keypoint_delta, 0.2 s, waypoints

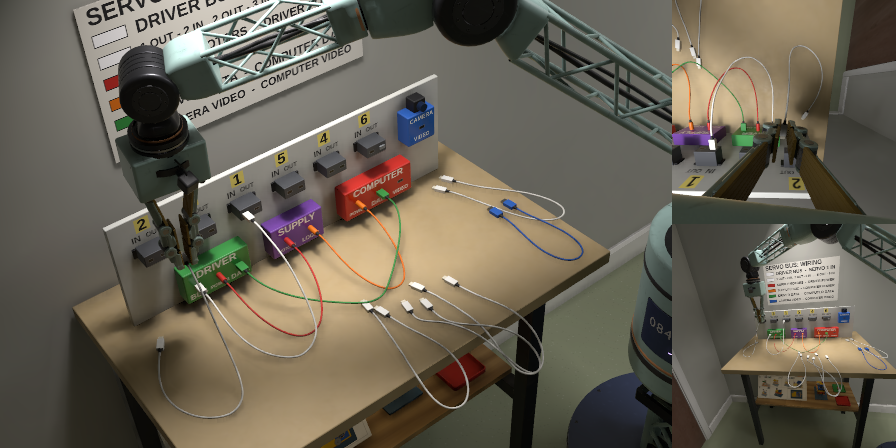R -333 999 1161, -4 100 6, -87 -1 -49, 12. Base. Camera 1198, -5 64 77, 100 8 0

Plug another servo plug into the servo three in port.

R533495529496500499507500500 B500500500
